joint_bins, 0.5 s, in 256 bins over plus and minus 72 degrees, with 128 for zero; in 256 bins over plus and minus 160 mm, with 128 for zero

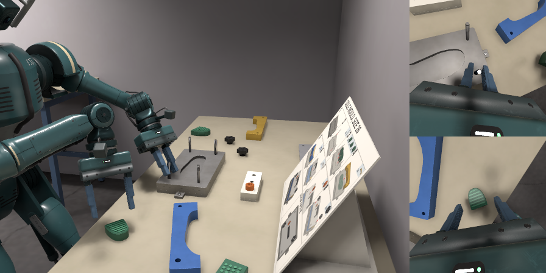R joints 70 27 -74 101 -126 107 107, 494 -133 62, 26 -24 -93, -67 -74 0, 72. L joints 50 37 -55 113 -139 78 37, 519 108 57, 54 -24 -81, -40 -92 0, 20. Torso joints 377. Base. Camera 957 -749 484, -34 88 -33, 93 36 -2

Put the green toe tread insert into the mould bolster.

128 128 128 128 128 128 128 167 140 131 137 135 140 146 134 50 128 128 128 128
